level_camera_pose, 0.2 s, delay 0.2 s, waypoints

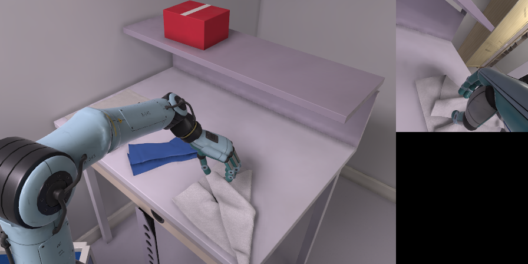R 62 697 713, 6 100 0, 100 -6 -4, 42, tips 18 26 148, 25 86 149, 5 85 149, -15 86 145, -33 89 130. Camera 788, 0 61 79, 100 0 0
R515674428506600500600494496042t500500500i500500500m500500500r500500500l500500500

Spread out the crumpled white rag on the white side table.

R512680438505600499599495486042i500501500l500499500
